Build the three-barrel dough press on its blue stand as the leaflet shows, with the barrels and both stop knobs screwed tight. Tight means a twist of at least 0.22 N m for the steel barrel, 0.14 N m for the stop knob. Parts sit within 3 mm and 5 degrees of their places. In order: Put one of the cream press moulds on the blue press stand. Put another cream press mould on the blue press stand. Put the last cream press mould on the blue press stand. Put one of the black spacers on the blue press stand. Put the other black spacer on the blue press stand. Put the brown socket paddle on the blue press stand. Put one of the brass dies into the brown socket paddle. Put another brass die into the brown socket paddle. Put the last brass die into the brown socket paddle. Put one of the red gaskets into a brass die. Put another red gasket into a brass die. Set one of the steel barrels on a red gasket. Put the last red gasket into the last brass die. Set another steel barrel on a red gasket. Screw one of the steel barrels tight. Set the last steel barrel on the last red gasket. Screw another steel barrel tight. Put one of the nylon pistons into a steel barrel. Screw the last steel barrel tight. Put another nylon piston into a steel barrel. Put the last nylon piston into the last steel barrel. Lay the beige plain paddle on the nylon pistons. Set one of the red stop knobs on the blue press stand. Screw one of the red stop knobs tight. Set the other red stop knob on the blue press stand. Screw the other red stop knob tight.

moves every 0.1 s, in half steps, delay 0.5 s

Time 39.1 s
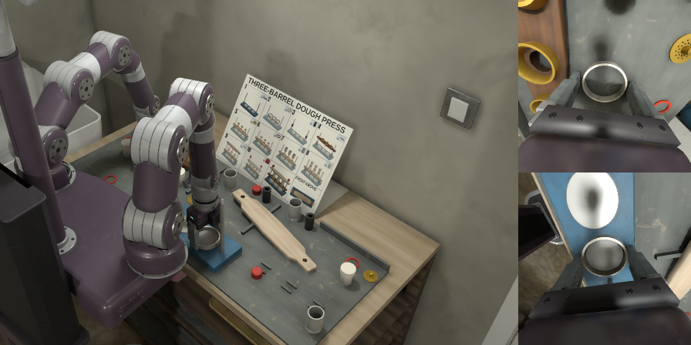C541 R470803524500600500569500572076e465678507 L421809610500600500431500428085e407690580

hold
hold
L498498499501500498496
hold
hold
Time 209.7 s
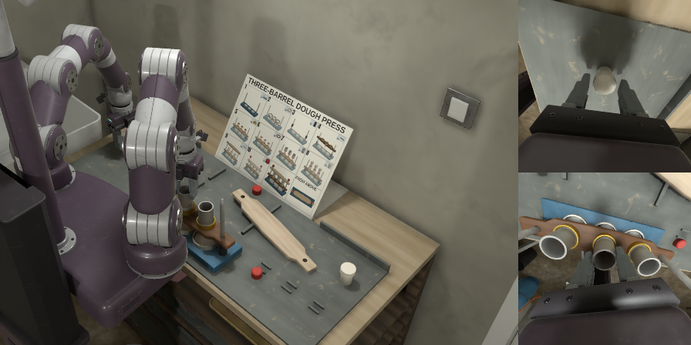C541 R455773537500600500594500466040e452656501 L399799623500600500569500572052e390686581

hold
R501500498500512500500
R501500498500526500500
R501500498500548500500
R501500498500570500500
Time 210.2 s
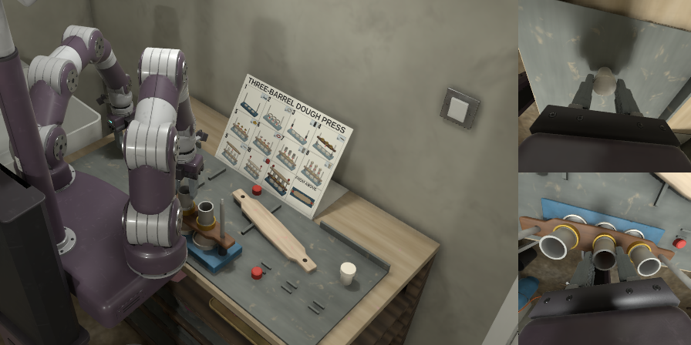C541 R455773537500600500594500466040e452656501 L399799623500600500569500572040e390686581

R503500497500588500500
R501500496502596501500
R501500496500600500500
R501500496500602500500
R501500496500602500500
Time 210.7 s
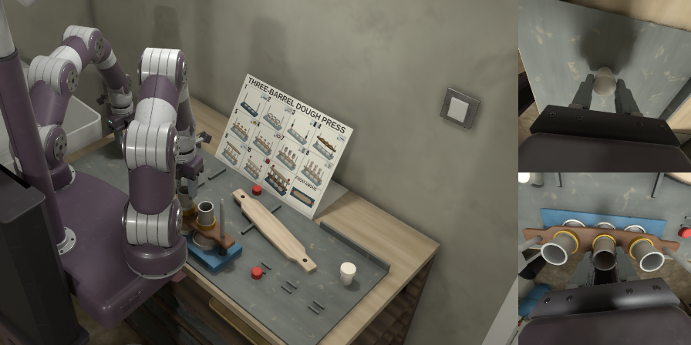C541 R455773537500600500581500442040e452657501 L399799623500600500569500572040e390687581

R501500496500600500500
R500500497500600500500
R500500497500602500500
R500500497500602500500
R500500497500600500500
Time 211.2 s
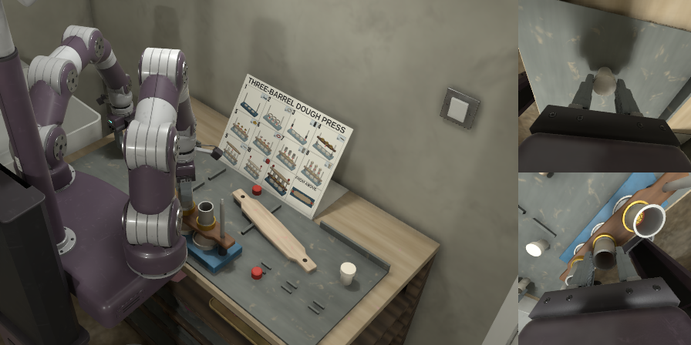C541 R455773537500600500503500400040e453656501 L399799623500600500569500572040e390686581

R501500498500600500500
R501500498500602500500
R501500498500602500500
R501500498500600500500
R501500498500600500500
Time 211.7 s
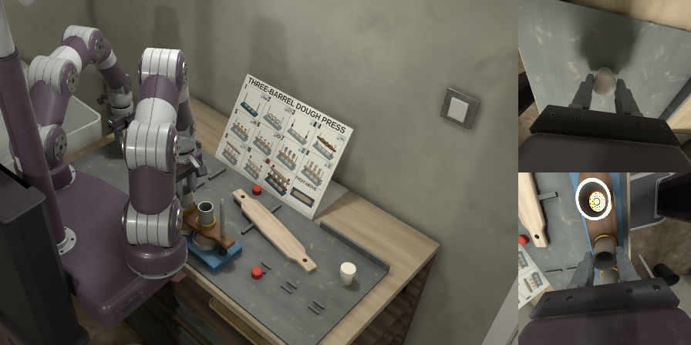C541 R455774537500600500426500433040e452657501 L399799623500600500569500572040e390687581

R500500497500602500500
R500500497501602498500
R500500497501600498500
R501500498500600500500
R501500498500602500500
